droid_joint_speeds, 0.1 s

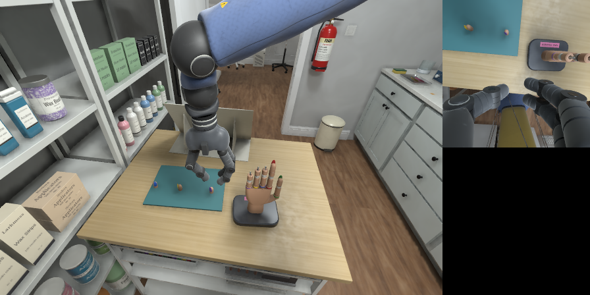R joints 127 17 -112 124 -66 23 -69, 568 7 1134, 2 -8 -100, -10 -99 8, 23, tips 0 -24 176, 15 22 178, -15 22 178. Torso joints 740. Camera 143 -6 1569, 79 -2 -61, -3 -100 0

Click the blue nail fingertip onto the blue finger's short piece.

[-0.34, -0.42, -0.04, -0.56, -0.06, -0.03, 1.14, 0.85, 0.000, 0.000, 0.000, 0.000, 0.000, 0.000, 0.000, 0.000, 0.000, 0.007]
